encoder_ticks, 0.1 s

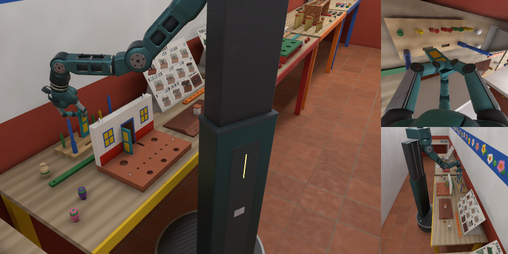R joints -62 36 57 -4 -73 145, 371 405 167, 27 -41 -87, -1 -91 42, 4, tips 0 -7 149, 6 3 151, -15 9 153. Torso joints 804. Base. Camera -789 553 774, 74 -42 -53, -49 -87 0
1338,2454,2695,2004,1222,3695,4,0,-7,149,6,3,151,-15,9,153,804,0,0,2048

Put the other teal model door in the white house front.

1338,2419,2814,2009,1156,3674,6,0,5,142,-15,-8,135,10,-6,136,804,0,0,2048
